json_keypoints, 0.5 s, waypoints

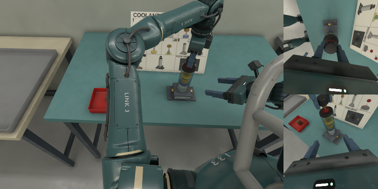R 437 -52 1022, 58 59 -56, 72 -69 1, 80. L 526 41 1069, 0 0 -100, 96 -30 0, 39. Base. Camera 34 207 1483, 60 4 -80, 6 -100 0
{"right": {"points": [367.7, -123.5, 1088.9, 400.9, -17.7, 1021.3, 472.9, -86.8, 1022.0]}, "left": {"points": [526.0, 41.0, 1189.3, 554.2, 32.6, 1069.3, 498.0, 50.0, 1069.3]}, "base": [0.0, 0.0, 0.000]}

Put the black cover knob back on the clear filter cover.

{"right": {"points": [367.4, -123.5, 1088.8, 401.2, -17.5, 1021.6, 472.6, -87.1, 1021.8]}, "left": {"points": [526.1, 40.6, 1181.8, 549.4, 33.6, 1061.7, 502.5, 48.3, 1061.8]}, "base": [-0.4, 0.2, 0.000]}
